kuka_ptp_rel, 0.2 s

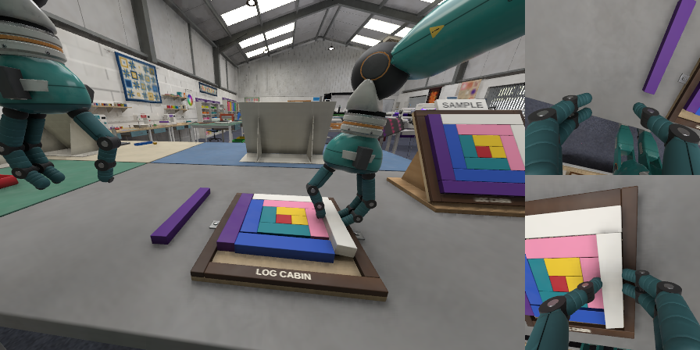R joints 105 45 -105 87 -68 57 -35, 501 -89 40, -1 14 -99, 0 -99 -14, 25, tips 0 -22 145, 12 20 146, -12 20 146. L joints 83 85 -69 113 -81 85 -28, 415 317 131, 0 0 -100, 26 -96 0, 57, tips 0 38 145, 12 -36 147, -12 -37 147. Torso joints 480. Base. Camera 201 11 217, 94 11 -33, 11 -99 0

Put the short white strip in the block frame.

R: PTP_REL {A1 -0.77, A2 1.16, A3 0.51, A4 0.79, A5 -0.01, A6 -1.42, A7 -0.72}
R: GRIP(10.1)
L: GRIP(57.9)
